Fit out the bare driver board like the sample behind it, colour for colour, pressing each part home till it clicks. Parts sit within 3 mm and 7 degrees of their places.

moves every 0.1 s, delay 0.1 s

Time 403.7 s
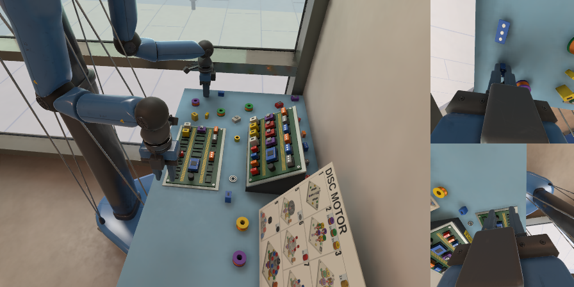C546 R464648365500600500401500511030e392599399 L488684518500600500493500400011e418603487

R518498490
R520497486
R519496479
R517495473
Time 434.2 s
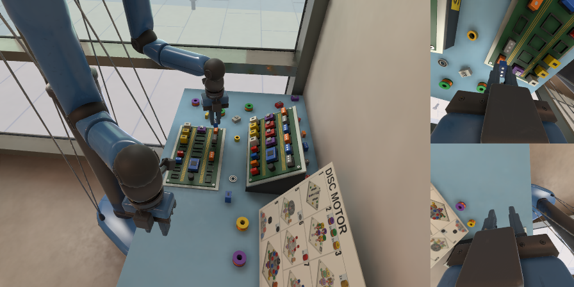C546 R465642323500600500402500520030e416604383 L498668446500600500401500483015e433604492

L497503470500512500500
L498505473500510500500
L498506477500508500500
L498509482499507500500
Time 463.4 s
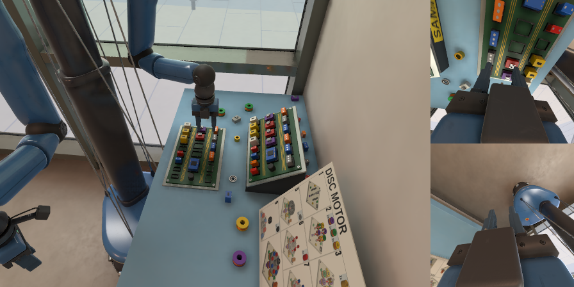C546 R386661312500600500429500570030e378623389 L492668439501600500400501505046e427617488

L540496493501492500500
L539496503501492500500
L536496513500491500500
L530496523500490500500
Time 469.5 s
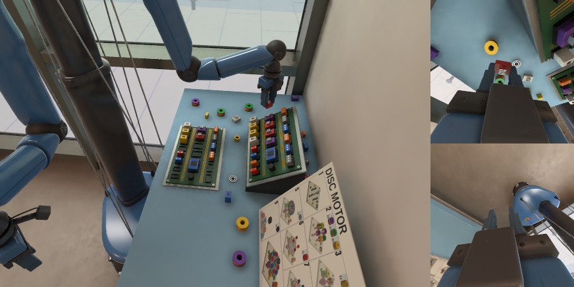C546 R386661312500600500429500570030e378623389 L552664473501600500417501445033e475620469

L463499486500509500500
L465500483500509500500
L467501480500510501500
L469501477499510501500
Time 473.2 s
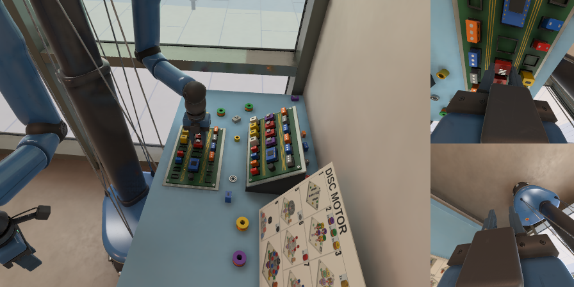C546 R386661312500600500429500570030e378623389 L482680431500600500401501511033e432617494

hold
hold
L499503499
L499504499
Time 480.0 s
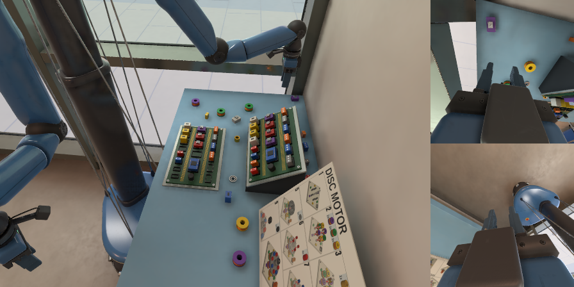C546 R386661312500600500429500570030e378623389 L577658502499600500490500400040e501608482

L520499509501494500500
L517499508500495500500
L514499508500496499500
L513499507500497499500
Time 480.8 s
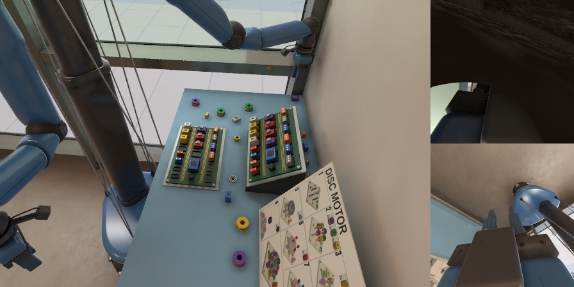C546 R386661312500600500429500570030e378623389 L591658509499600500504500400040e514597486

hold
hold
R500502500 L499502500
R500508500e500508500 L500508500e499509500
R500516501e500517500 L500516500e499518500
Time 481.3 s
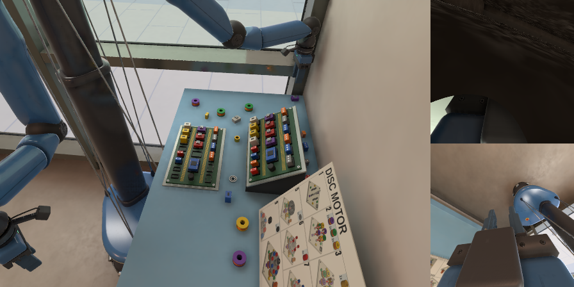C546 R386662312500600500429500570030e378623389 L591658509500600500504500400040e515596487

R500522501e500522501 L500522500e499522500
R500526500e500521501 L500526500e500521500
R500524500e500520501 L500524500e500521500
R500521500e500520500 L500520500e499521500
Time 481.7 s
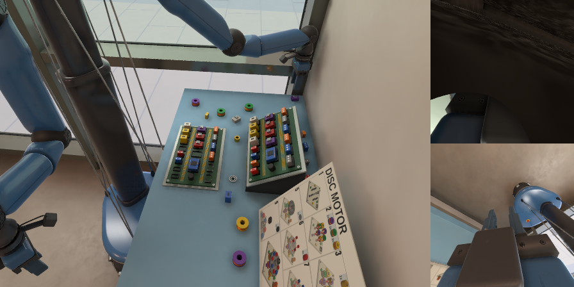C546 R386671312500600500429500570030e378631389 L591668509500600500504500400040e515605487

R500520500e500520500 L500519500e499521500
R500516500e500520499 L500517500e499521500
R500509500e500516498 L500509500e499517500
hold
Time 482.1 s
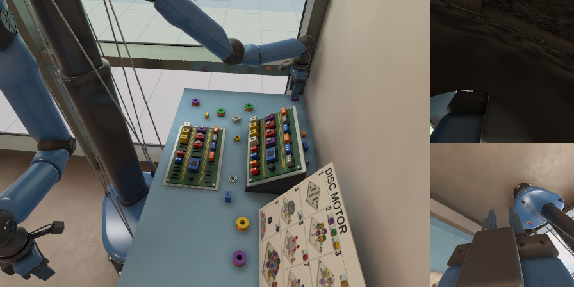C546 R386680312500600500429500570030e378641389 L591676509500600500504500400040e515614486

hold
hold
hold
L501501501
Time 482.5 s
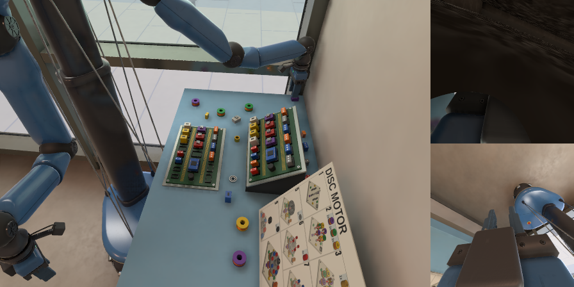C546 R386680312500600500429500570030e378642389 L591677509500600500504500400040e515616486

L502503501
L503506501
L503509502
L503510503
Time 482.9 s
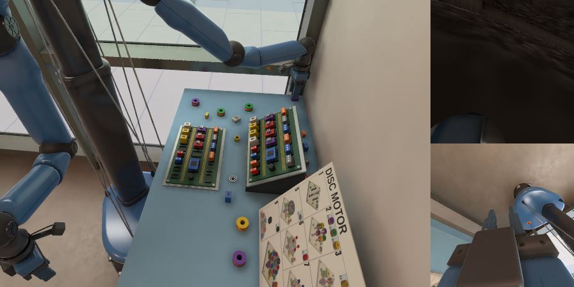C546 R386680312500600500429500570030e378642389 L592678509500600500504500400040e516615487

L502510502
L501510500500499499500
L500508499
L500506500500500500500
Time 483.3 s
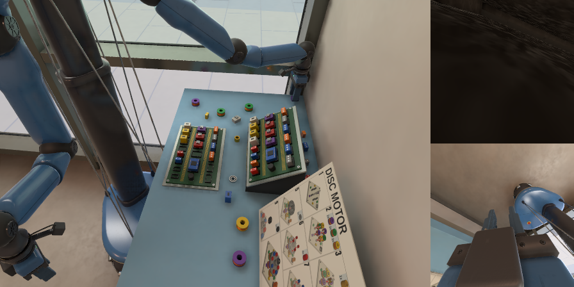C546 R386680312500600500429500570030e378642389 L593683510500600500505500400040e517613487

L500503500
hold
hold
hold
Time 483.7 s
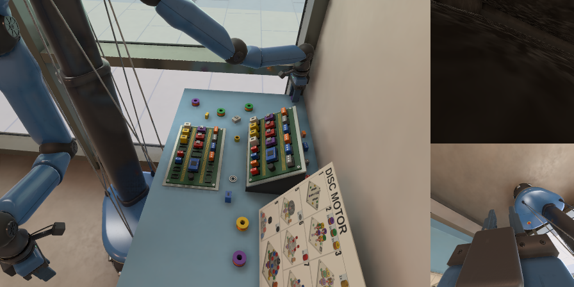C546 R386680312500600500429500570030e378642389 L593684510500600500505500400040e517613488

L500499500500500500460
L500498501
hold
L499499500
hold
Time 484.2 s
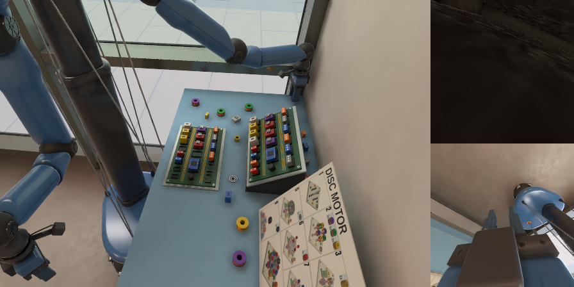C546 R386680312500600500429500570030e378642389 L593684510500600500505500400031e517613488

hold
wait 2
R500498500 L500498500
R500493500e500494500 L500494500e501493500
R500487500e500487500 L500488500e501486500
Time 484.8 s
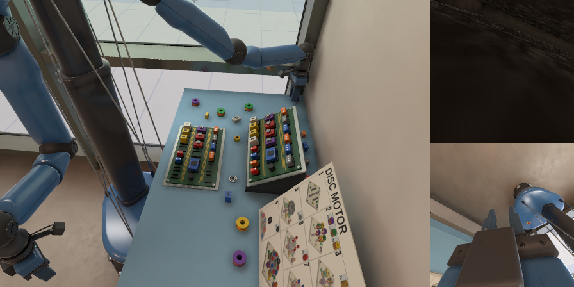C546 R386680312500600500429500570030e378642389 L593684510500600500505500400023e517613487

R500482500e500481500 L500481500e500481500
R499478500e500479499 L499476500e500480500
R499474500e500479498 L500473500e500479500
R500476500e500480499 L500477500e500480500
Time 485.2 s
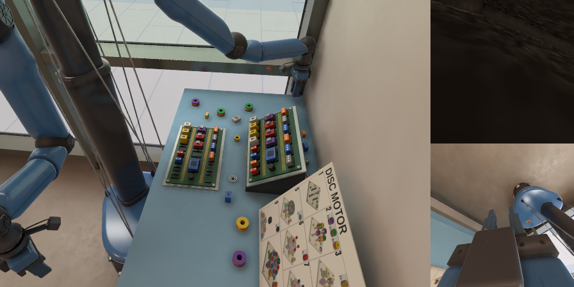C546 R386672312500600500429500570030e378635389 L593676510500600500505500400023e517606487

R500479500e500480500 L500480500e500480500
R500480500e500480500 L500481500e500480500
R500480500e500480500 L500480500e500480500
R500480500e500480500 L499479500e500480500
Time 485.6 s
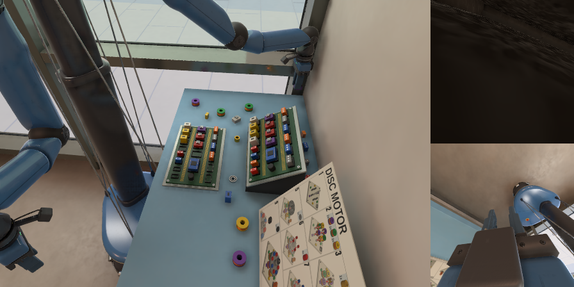C546 R386662312500600500429500570030e378626389 L593666510500600500505500400023e517597487

R500480500e500480500 L499479500e500480500
R500480500e500480500 L500479500e500480500
R500481500e500480500 L500480500e501480500
R500480500e500480500 L500480500e500479500
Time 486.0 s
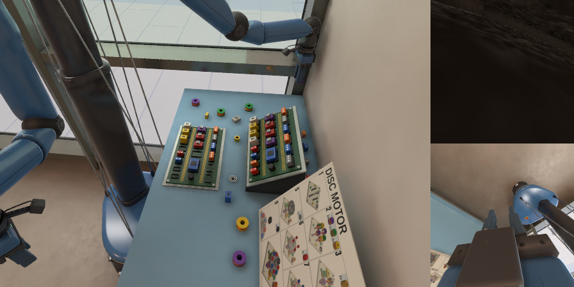C546 R386653312500600500429500570030e378617389 L593657510500600500505500400023e517588487

R500479500e500480500 L500480500e500479500
R499480500e500480500 L500481501e500479500
R499485500e500480502 L500485500e501479500
R500491500e500485502 L500490500e501484500
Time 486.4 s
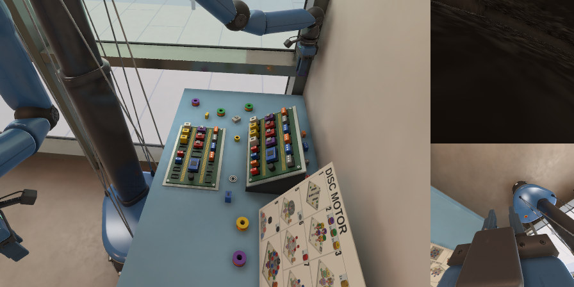C546 R386645312500600500429500570030e378608389 L593648510500600500505500400023e517579487

R500497500 L500496500
hold
hold
hold
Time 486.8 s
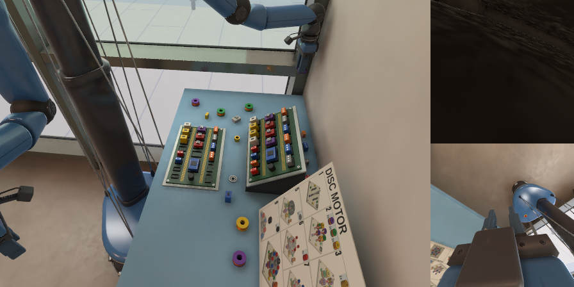C546 R386643312500600500429500570030e378604389 L593646510500600500505500400023e517575488

hold
L496500498
L491500495
L486501492
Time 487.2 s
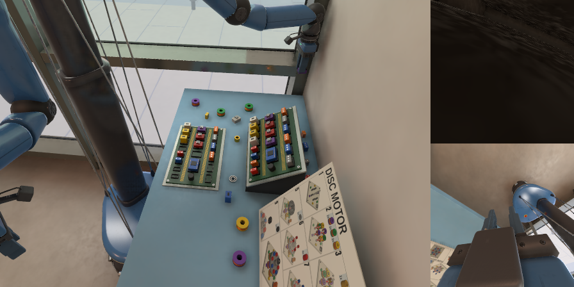C546 R386642312500600500429500570030e378604389 L592646510500600500505500400023e516576487

L483501490
L479502487500501500500
L475502485
L470504482
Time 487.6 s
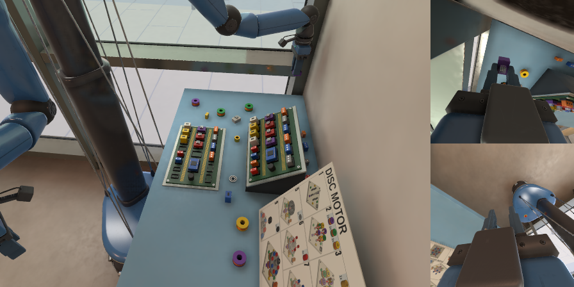C546 R386642312500600500429500570030e378604389 L585647506500600500504500400023e508584484

L466505480500501501500
L465505478
L466505477500501500500
L468506477500502500500
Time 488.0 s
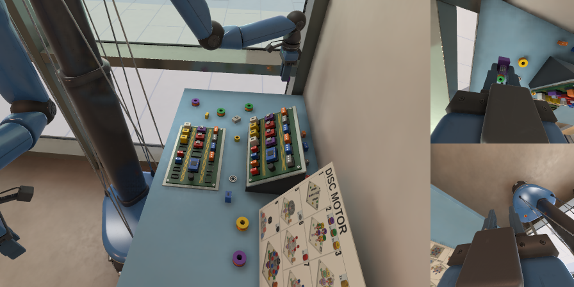C546 R386642312500600500429500570030e378604389 L571649497500600501503501400023e493595478

L470506477
L469506476500501501500
L468507474
L469507474499501500500
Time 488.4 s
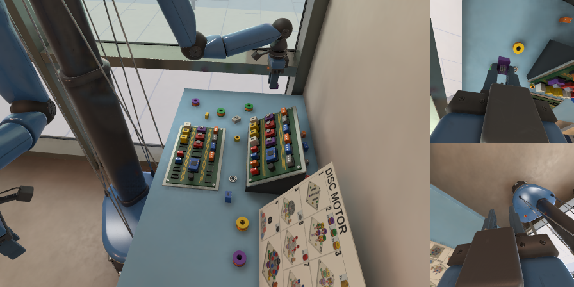C546 R386642312500600500429500570030e378604389 L557651486500600501501501400023e478601473

L469506475499502500500
L469506475500502500500
L470506475
L471506474500502500500
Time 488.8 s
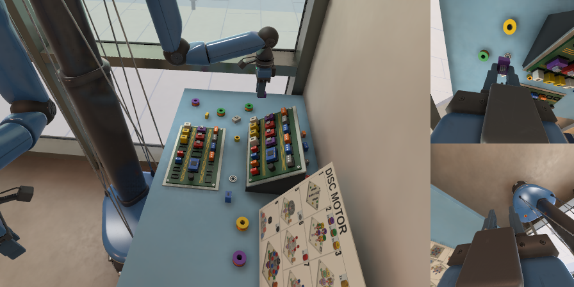C546 R386642312500600500429500570030e378604389 L543654475500600501499501400023e464604469

L472505472
L473505470499501501500
L474506470499501501500
L476507470499502500500
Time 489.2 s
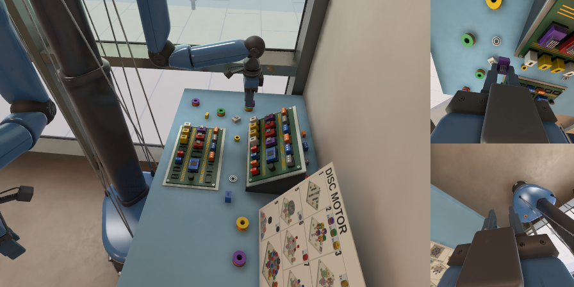C546 R386642312500600500429500570030e378604389 L531657462500600501497501400023e451604468

L477507469
L478506467500501500500
L479506466500502500500
L480506465
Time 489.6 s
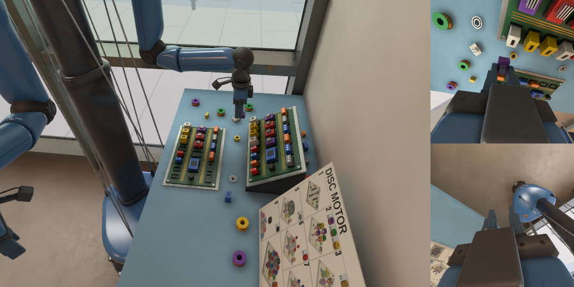C546 R386642312500600500429500570030e378604389 L520660448500600501494501400023e444604471

L479507466499501501500
L478507467499502501500
L476507468
L472507472499501500500
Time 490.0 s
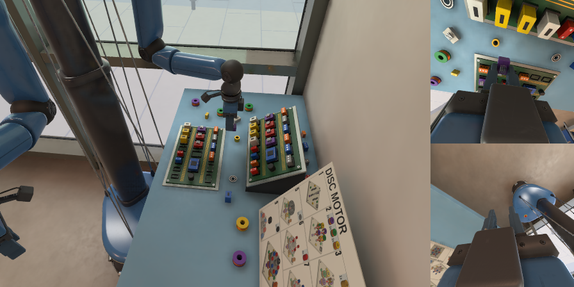C546 R386642312500600500429500570030e378604389 L511663433500600501492501400023e443604475

L469507477
L466507483499501500500
L465506488
L466506492500501501500
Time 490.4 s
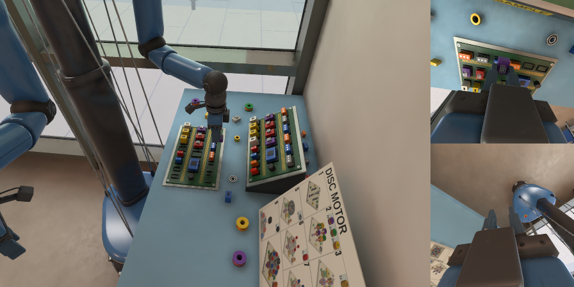C546 R386642312500600500429500570030e378604389 L498666423501600501490501400023e442603480

L469506495500501501500
L473508497
L478511497499501500500
L483513498
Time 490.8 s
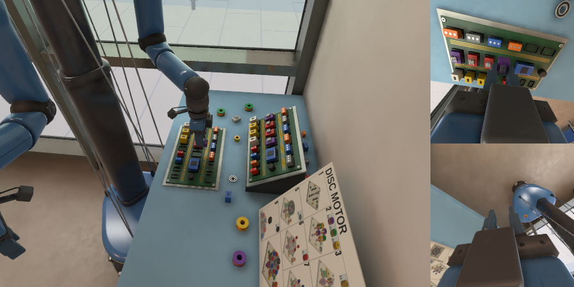C546 R386642312500600500429500570030e378604389 L484669420501600501489501401023e441602487

L488514498
L494514499500500501500
L498513499
L500510499
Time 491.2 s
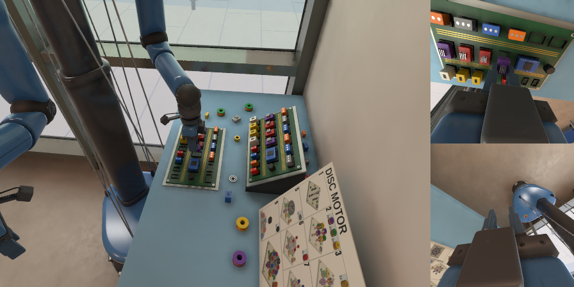C546 R386642312500600500429500570030e378604389 L478675420500600501488501401023e442601489

L500507500
L500504500
hold
hold
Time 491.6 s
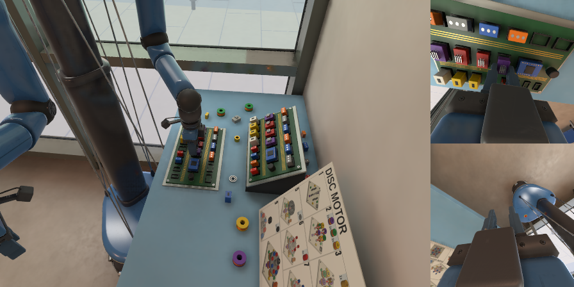C546 R386642312500600500429500570030e378604389 L478679419500600501488501401023e443602488

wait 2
L501500500
L501501500
L501502500
L501502501
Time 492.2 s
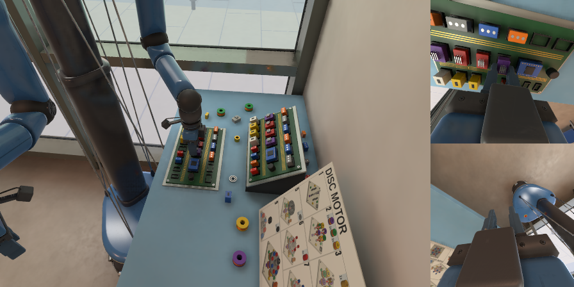C546 R386642312500600500429500570030e378604389 L478679419500600501488501401023e443602488

L500502500
L500503500
L500503500
hold
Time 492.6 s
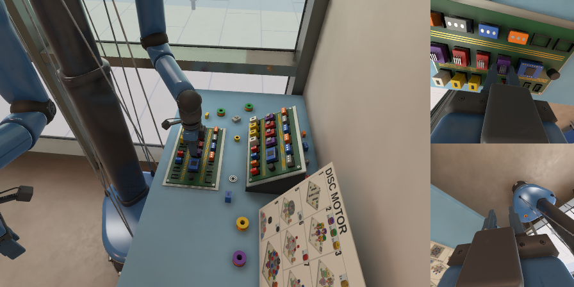C546 R386642312500600500429500570030e378604389 L478680419500600501488501401023e443602488

hold
L500504501
L500505501
L500505501
L501506501
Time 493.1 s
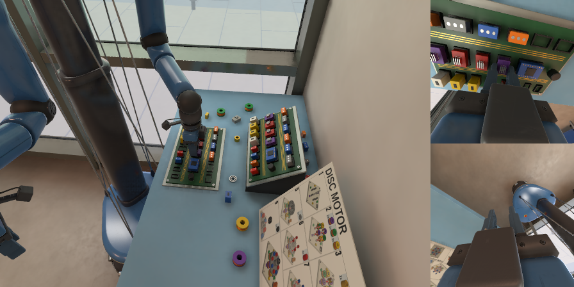C546 R386642312500600500429500570030e378604389 L478680419500600501488501401023e443602488

L501506501
L501506501
L501506501
L501507501
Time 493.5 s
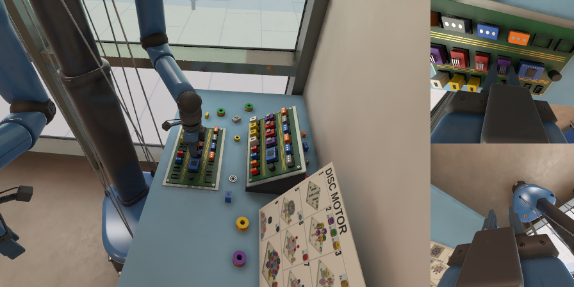C546 R386642312500600500429500570030e378604389 L478681419500600501488501401023e443602488

L501508501
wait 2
L501507501
L500506501
L501505501
L501504501
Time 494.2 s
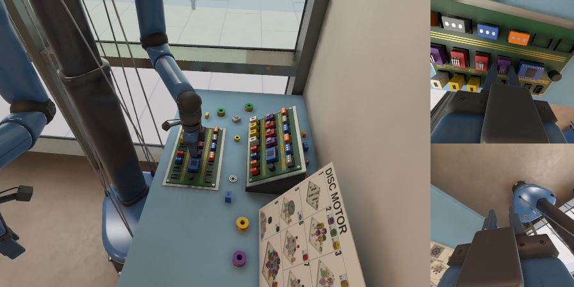C546 R386643312500600500429500570030e378604389 L478681419500600500488501401023e443602488

L501503501
L501502501
L501501501
hold
hold
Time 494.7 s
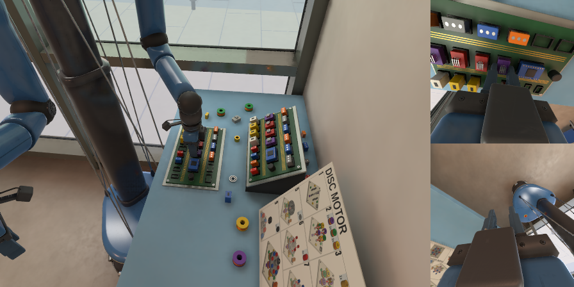C546 R386642312500600500429500570030e378604389 L479681419500600501488501401023e443602488

L501501501500500500515
L501501501500500500507
hold
hold
hold
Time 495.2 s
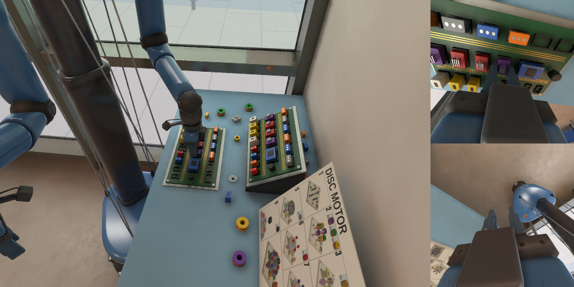C546 R386642312500600500429500570030e378604389 L479681419500600500488500401023e443602488

hold
L499499500
hold
hold
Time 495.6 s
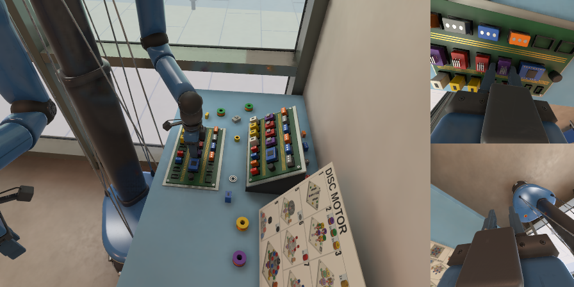C546 R386642312500600500429500570030e378604389 L479681420500600500488500401030e443602488

hold
hold
L500496500500500500506
L500490500
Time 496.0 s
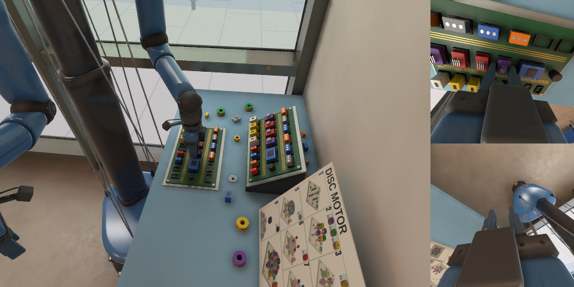C546 R386642312500600500429500570030e378604389 L479681420500600501488501401030e443602488

L500485501
L501481501
L503476499
L506472497
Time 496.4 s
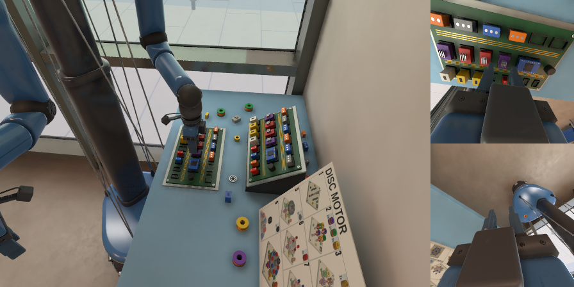C546 R386642312500600500429500570030e378604389 L479673420500600500488500401036e442601489

L512470496500499500500
L520470494500498500500
L527474492501498500500
L531478491
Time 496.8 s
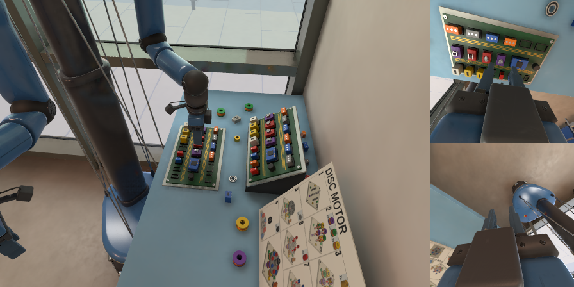C546 R386642312500600500429500570030e378604389 L486660418500600500490500400036e442602486

L532482489500498500500
L533484488
L535484488500498499500
L536483489501498499500
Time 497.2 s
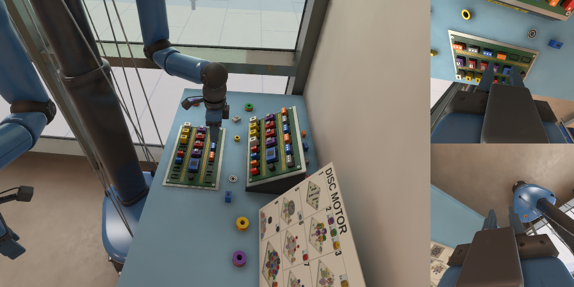C546 R386642312500600500429500570030e378604389 L500652413500600500493500400036e448604475

L536484488501498500500
L535486488500498500500
L535487486500498500500
L535488485500498500500
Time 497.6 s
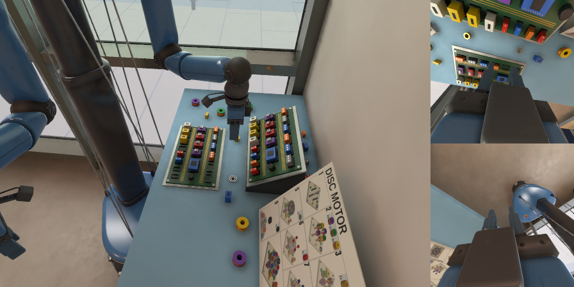C546 R386642312500600500429500570030e378604389 L516646408500600501496500400036e458604463

L534489483500497499500
L533491483500497499500
L533492482500498500500
L534493481500498500500
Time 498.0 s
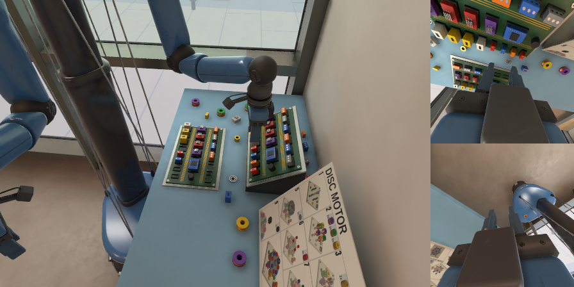C546 R386642312500600500429500570030e378604389 L531642400500600501500501400036e471601452

L535492481500498499500
L535491481499498499500
L534490481499498500500
L534490481500498500500
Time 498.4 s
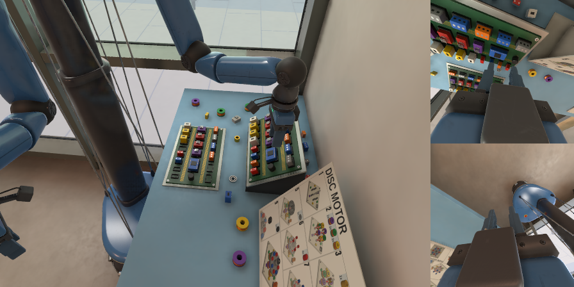C546 R386642312500600500429500570030e378604389 L547638392500600500503500400036e484595443

L533489483500498499500
L532488484499498499500
L530489485
L527490486500499500500
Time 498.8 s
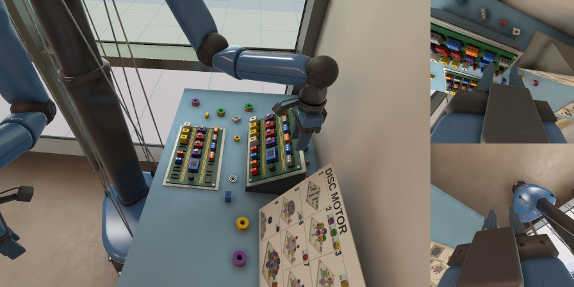C546 R386642312500600500429500570030e378604389 L561633384500600500506500400036e497585434

L523491488
L520491491500499499500
L518492492
L516493492499499500500
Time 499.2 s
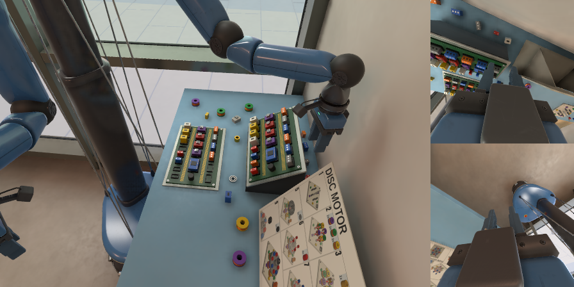C546 R386642312500600500429500570030e378604389 L571630379500600501507501400036e507575428

L513494493
L511495495
L508496496
L506496497
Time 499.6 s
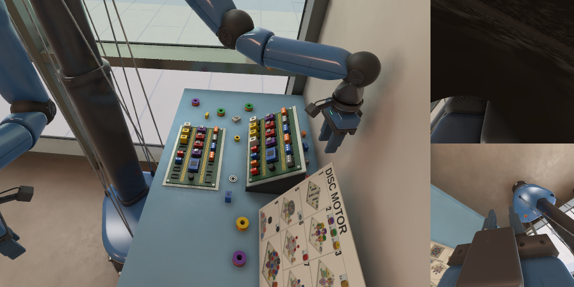C546 R386642312500600500429500570030e378604389 L577628377500600500508500400036e512567424

L503498498
hold
hold
hold
R500501500 L499501501
